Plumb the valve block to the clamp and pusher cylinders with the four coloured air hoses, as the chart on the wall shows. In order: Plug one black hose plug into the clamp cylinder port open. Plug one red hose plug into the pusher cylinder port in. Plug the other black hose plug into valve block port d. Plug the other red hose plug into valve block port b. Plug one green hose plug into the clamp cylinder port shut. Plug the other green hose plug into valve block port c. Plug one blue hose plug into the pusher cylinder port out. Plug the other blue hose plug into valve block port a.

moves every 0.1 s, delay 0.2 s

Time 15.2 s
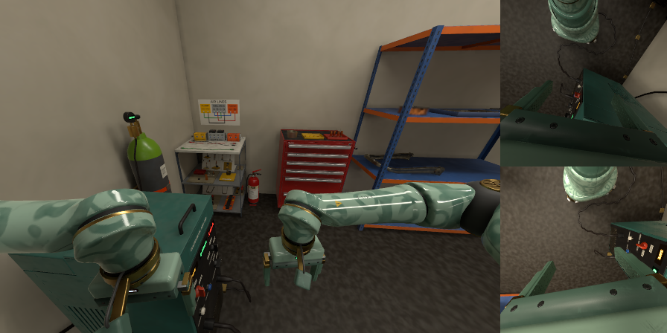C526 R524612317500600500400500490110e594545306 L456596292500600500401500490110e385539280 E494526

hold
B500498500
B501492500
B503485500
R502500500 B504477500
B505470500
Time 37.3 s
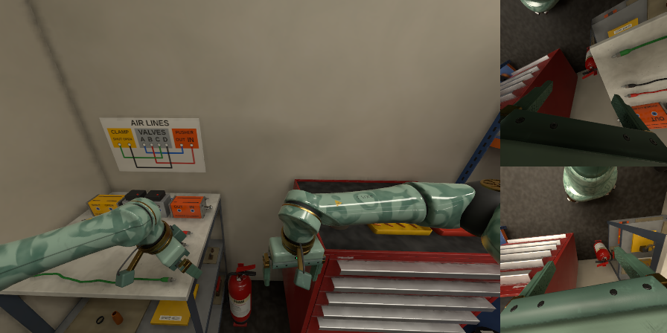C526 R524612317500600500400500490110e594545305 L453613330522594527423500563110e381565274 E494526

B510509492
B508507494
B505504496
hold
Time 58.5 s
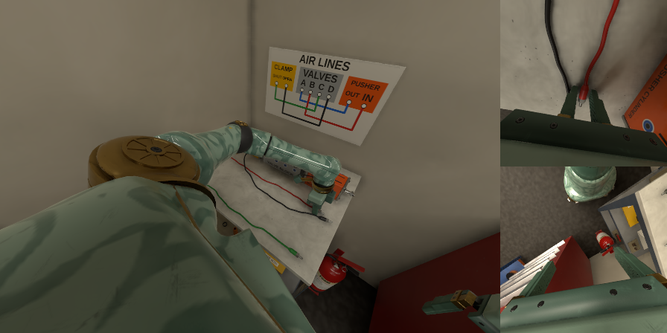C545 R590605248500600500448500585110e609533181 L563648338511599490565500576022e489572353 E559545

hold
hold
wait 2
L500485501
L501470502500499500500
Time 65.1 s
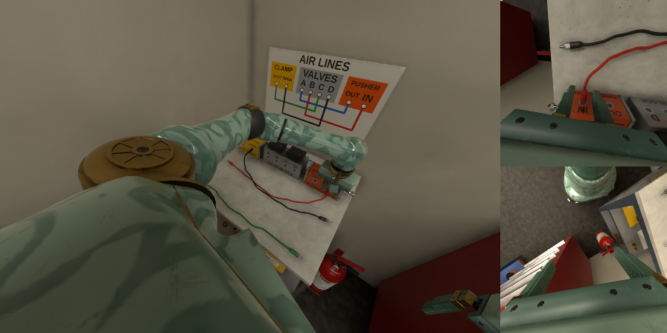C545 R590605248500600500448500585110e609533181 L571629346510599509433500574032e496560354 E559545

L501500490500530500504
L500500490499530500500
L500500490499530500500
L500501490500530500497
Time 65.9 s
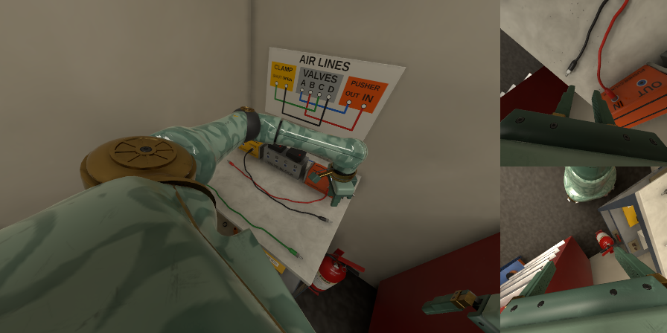C545 R590605248500600500448500585110e609533181 L571628336513599498515500599033e494563354 E559545

L494518484500515500500
L496511490
L499504496500502500500
hold
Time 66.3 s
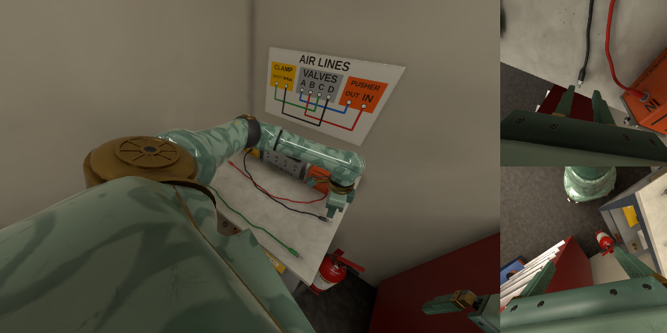C545 R590605248500600500448500585110e609533181 L569636329512599493546501589033e495568352 E559545

hold
hold
L496510501500502499500
L493520503500504499500
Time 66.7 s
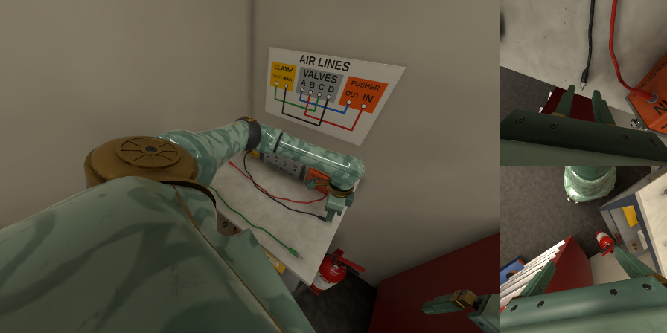C545 R590605248500600500448500585110e609533181 L569637328511599493548501588033e495568352 E559545

L493521503500504499500
L496517502500503499500
L498512500500502500500
L499509500
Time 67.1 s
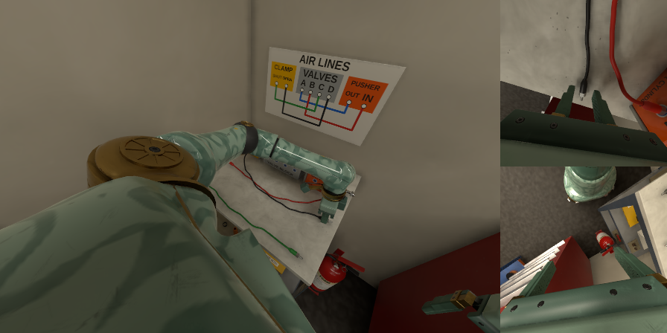C545 R590605248500600500448500585110e609533181 L567644329512599493552500586033e493572351 E559545

L499505500
L499503501
hold
L500501500
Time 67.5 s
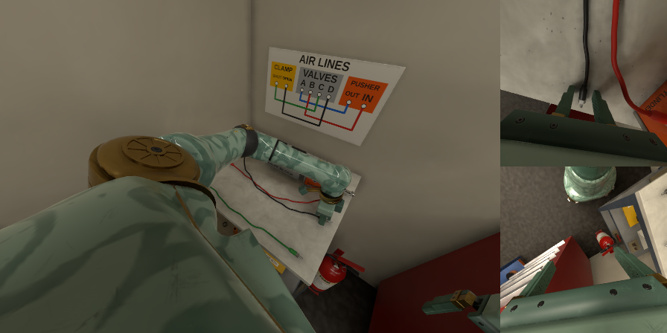C545 R590605248500600500448500585110e609533181 L567648329512599492553500585033e493574350 E559545

L500501500500500500467
hold
hold
hold
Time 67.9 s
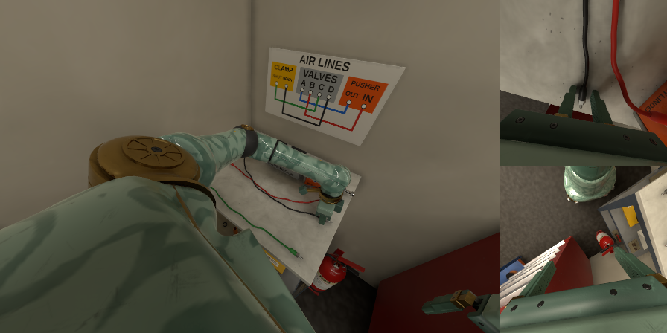C545 R590605248500600500448500585110e609533181 L567648329512599492553500585014e493574350 E559545

hold
hold
L497486503
L494470508
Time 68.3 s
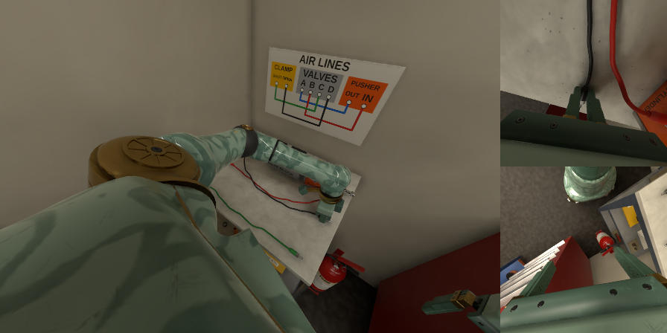C545 R590605248500600500448500585110e609533181 L567648329512599493553500585012e493574350 E559545

L493459513500498500500
L490458516500494500500
L486467520500483501500
L482479524500473501500
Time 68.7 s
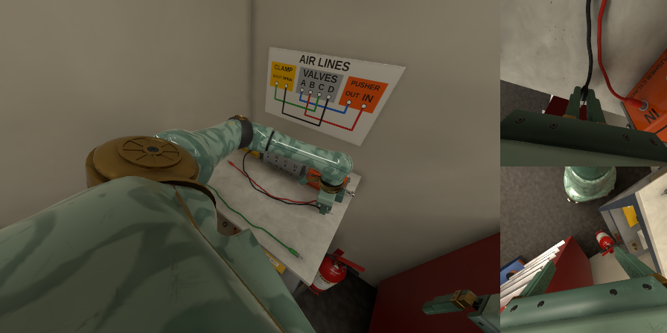C545 R590605248500600500448500585110e609533181 L564636333513599493551500586012e489569354 E559545

L482490524500469501500
L484496523500468500500
L485499522500467500500e485491505
L485500521500467501500
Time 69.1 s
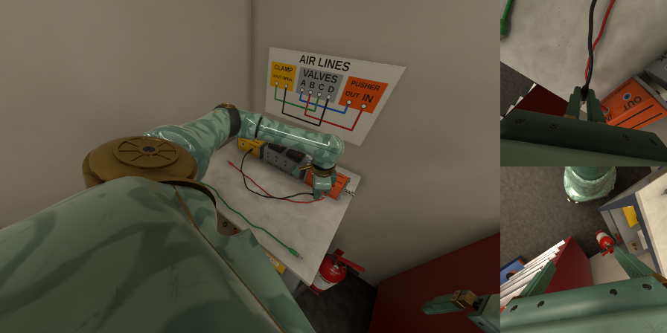C545 R590605248500600500448500585110e609533181 L557628343514599498515500599012e481562358 E559545

L484499521500468501500
L484499523500468500500
L483502526500467500500
L483506529500468501500
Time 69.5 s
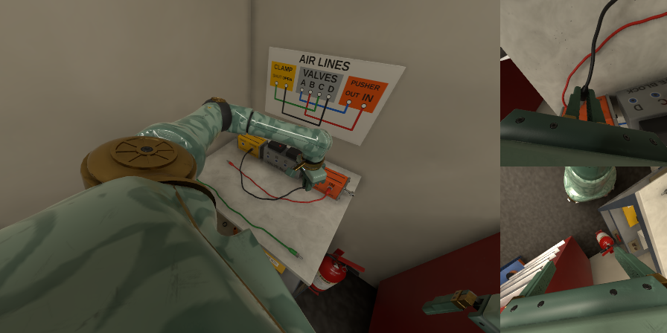C545 R590605248500600500448500585110e608533181 L551628352512599504467500594012e474559360 E559545

L484512532500473501500
L485518533500479500500
L487519530500486500500
L490516525501491500500
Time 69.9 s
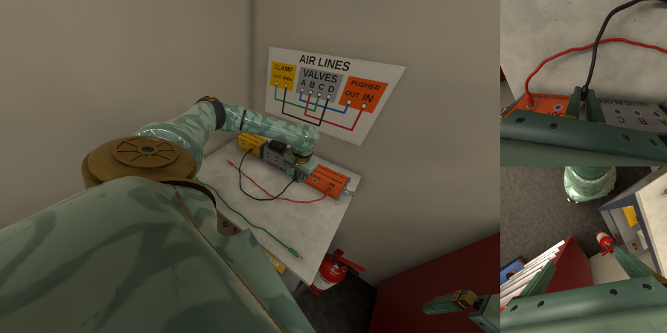C545 R590605248500600500448500585110e608533181 L544632365509599509430500572012e470558360 E559545

L494509514
L498502504
hold
hold
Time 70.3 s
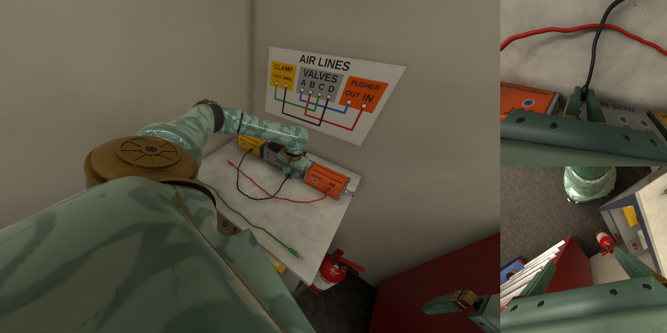C545 R590605248500600500448500585110e609533181 L540638373508599510423499563012e468560360 E559545

hold
hold
hold
L501499499
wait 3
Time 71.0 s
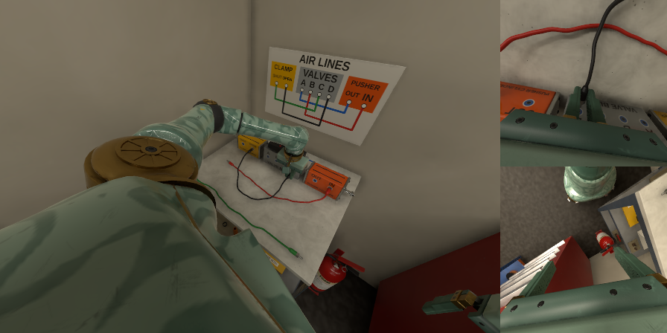C545 R590605248500600500448500585110e609533181 L541638373508599510423499564012e468560360 E559545

L500500500499499499500
L501499501
L502499502
L503499503
L503499503
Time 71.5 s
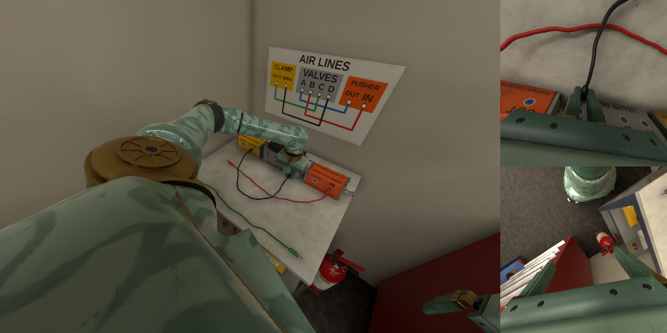C545 R590605248500600500448500585110e609533181 L541638373508599509422501563012e468560360 E559545

L503499503
L503499504
L503499504
L504499503
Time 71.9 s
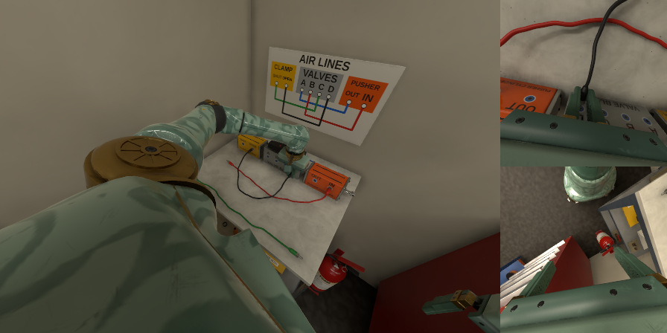C545 R590605248500600500448500585110e609533181 L542637375508599509422501563012e470560360 E559545

L505500503
L505500504
L506499504
L506499505
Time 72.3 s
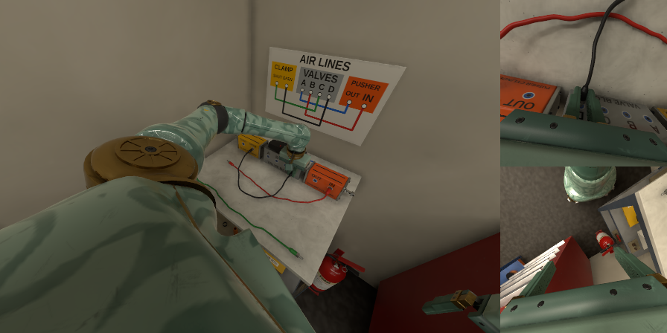C545 R590605248500600500448500585110e609533181 L544637377508599509422500563012e471561360 E559545

L507500506
L508500507
L507499507
L501500500500500500500
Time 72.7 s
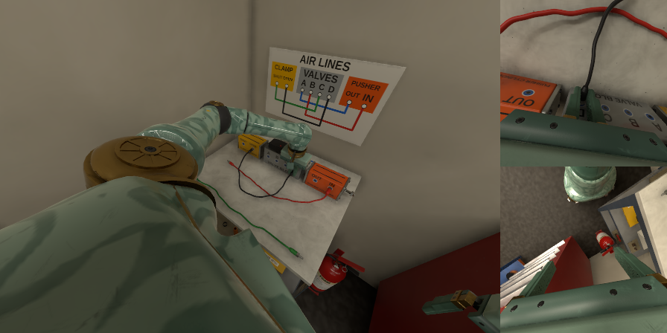C545 R590605248500600500448500585110e609533181 L545637378507599509422500563012e473561360 E559545

L501500500501500499500
hold
hold
hold
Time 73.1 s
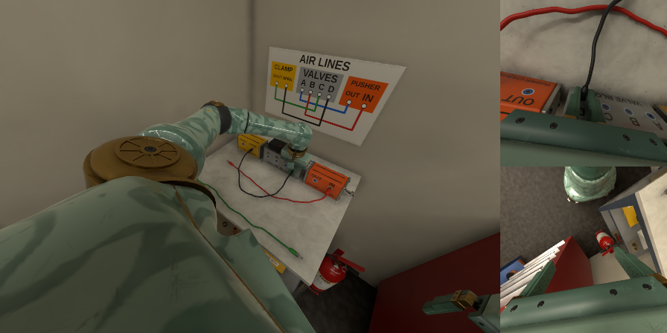C545 R590605248500600500448500585110e609533181 L544637378507599509422500563012e473561359 E559545

hold
L501499498
L499499496
hold
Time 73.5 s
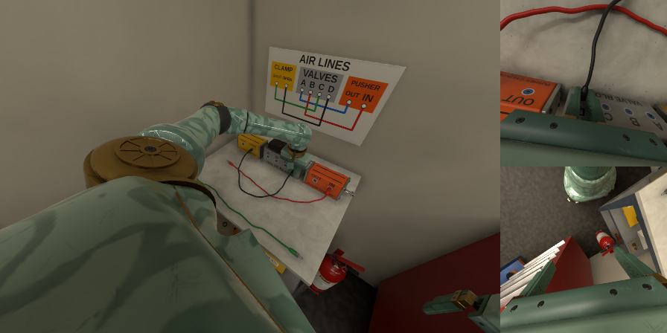C545 R590605248500600500448500585110e609533181 L545637378507599509422500563012e473561359 E559545

hold
hold
L500499496499500500520
L500499497
hold
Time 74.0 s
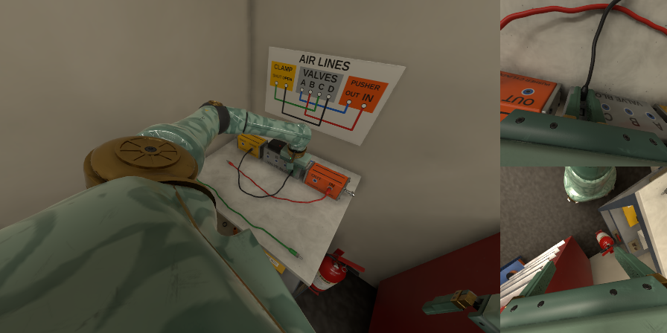C545 R590605248500600500448500585110e608532180 L544637378508599510422500563012e472561359 E559545

L499498499
L494490494
L487482488500498500500
L473478491500490500500
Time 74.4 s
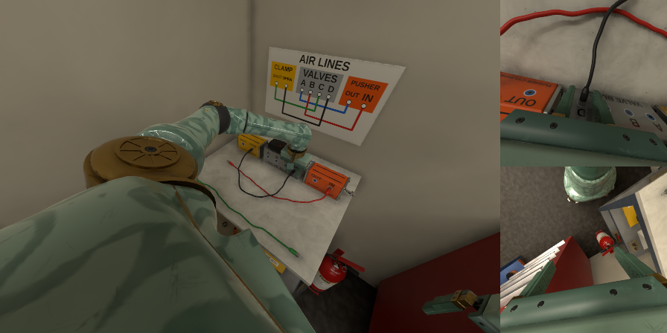C545 R590605248500600500448500585110e609533181 L544637377508599509422500563032e472561359 E559545

L462481499500481500500
L457489511500474500500
L456496520500471500500
L456499523500470500500
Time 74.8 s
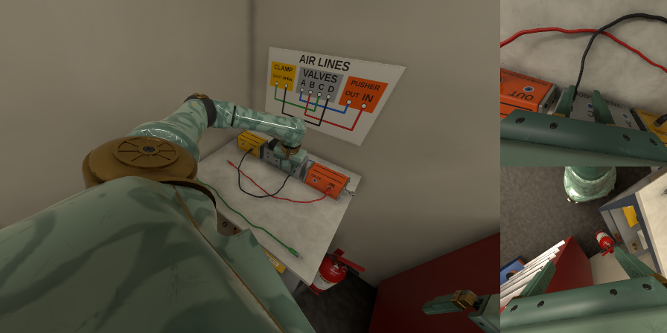C545 R590605248500600500448500585110e609533181 L534629374507599511414501551032e461556360 E559545

L456499524500470500500
L457500523500470500500
L457500523500470500500
L456501524500470501500
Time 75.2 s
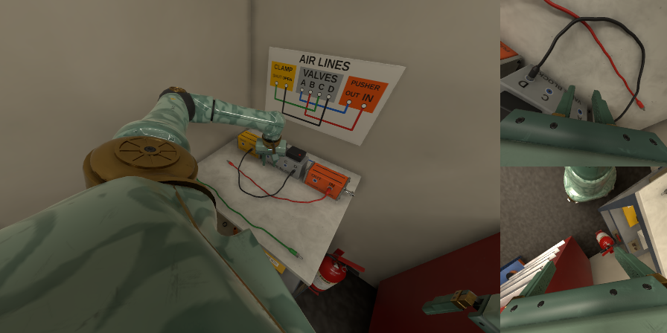C545 R590605248500600500448500585110e609533181 L516628383502599513401501510032e448551359 E559545

L456502524500470501504
L456502523500470500500
L454504522501471500497
L453511521501476501500
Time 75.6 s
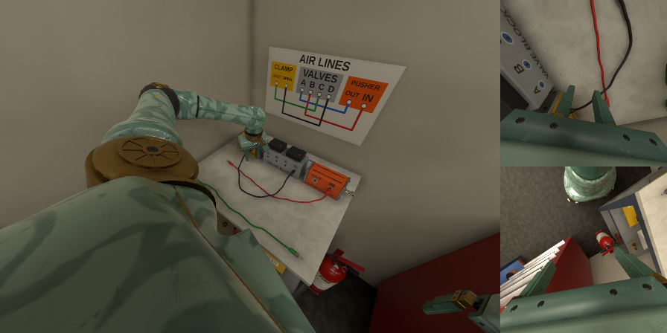C545 R590605248500600500448500585110e609533181 L498629393496599512406500466036e439548356 E559545

L454517519500481501500
L464518514500487500500
L476514508501493500500
L488508503
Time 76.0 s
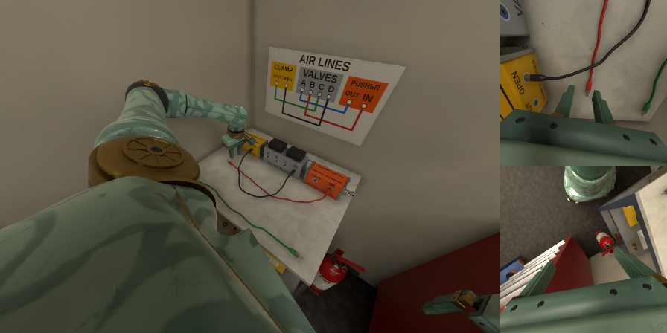C545 R590605248500600500448500585110e609533181 L478633402491599510425500434033e434546354 E559545

L496502500
L500499500500500500500
L500499500
hold
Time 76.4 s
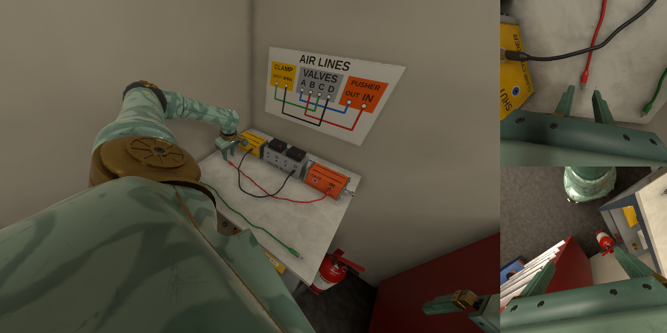C545 R590605248500600500448500585110e609533181 L471637404491599510429501430033e433546354 E559545

hold
L502510498500501500500
L504520496
L504521496500501500500
L502516497500501500500
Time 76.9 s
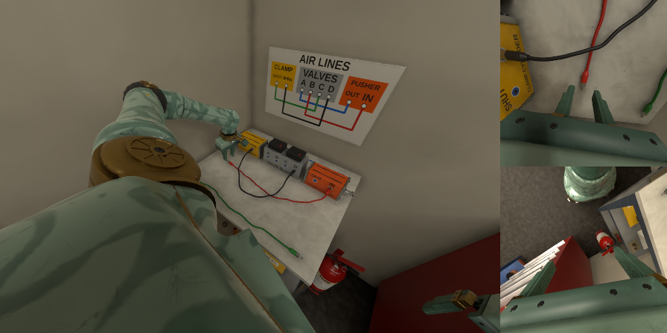C545 R590605248500600500448500585110e609533181 L472639404491599510429501430033e434547354 E559545

L501511498
L501508499
L501505500
L500504500
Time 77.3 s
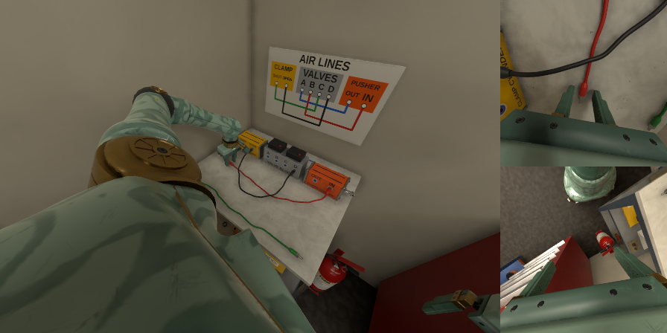C545 R590605248500600500448500585110e609533181 L473646403491599510428500431033e437550355 E559545

hold
hold
L500500500500500500467
hold
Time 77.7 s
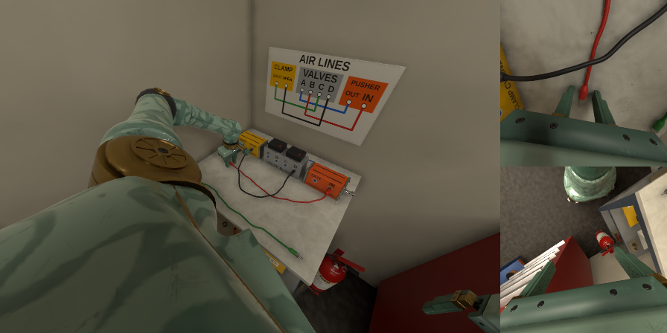C545 R590605248500600500448500585110e609533181 L473648403491599510428500431033e437551355 E559545

hold
hold
hold
hold
L497492488500501500500
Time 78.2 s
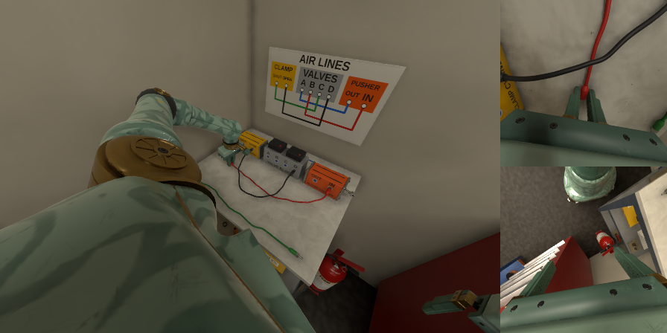C545 R590605248500600500448500585110e609533181 L473648403491599510428500431014e438551355 E559545

L493485475
L488486460500502500500
L486491448499504500500
L492493441499507500500
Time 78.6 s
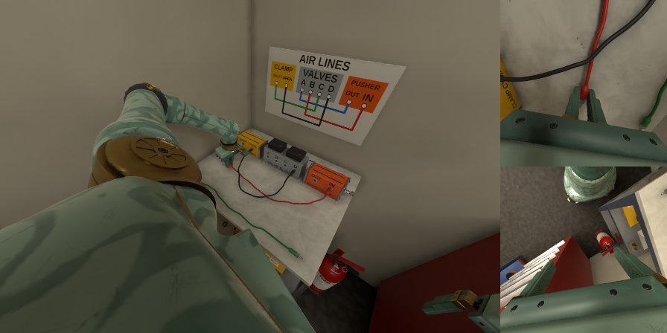C545 R590605248500600500448500585110e609533181 L471644396491599511427501432014e433548354 E559545

L501493439499509500500e481487488
L516490443498514500500e490496493
L529487450498520500500
L538484472499525500500
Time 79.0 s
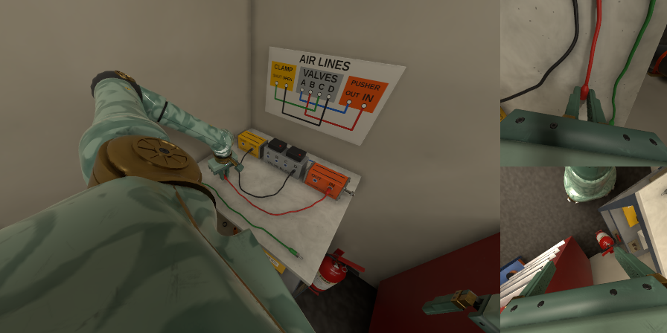C545 R590605248500600500448500585110e609532181 L470641372492599512420501441014e423539348 E559545

L544481493500530500500
L546481508499531500500
L545484515499531500500
L543489520500532500500
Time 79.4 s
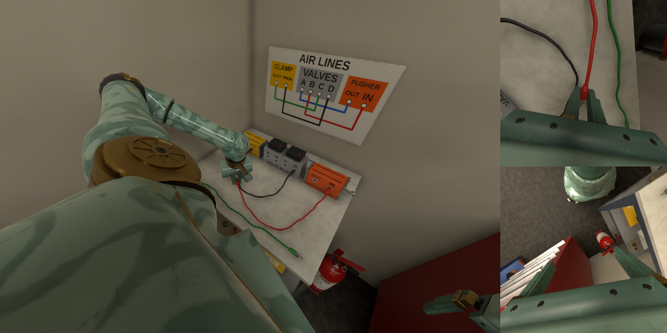C545 R590604248500600500448500585110e609532181 L486633363497599513403500476014e425541350 E559545

L541494524500532500500
L537499526500532500500
L533503528500531499500e526509509
L532508530501529499500
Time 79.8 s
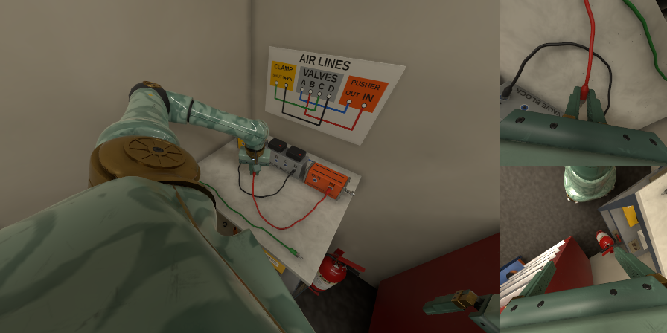C545 R589605248500600500448500585110e609532181 L505630372502599512403499522014e436547355 E559545

L532512530501526499500
L525514525501517500500
L519513520501510500500
L509508511501505500500
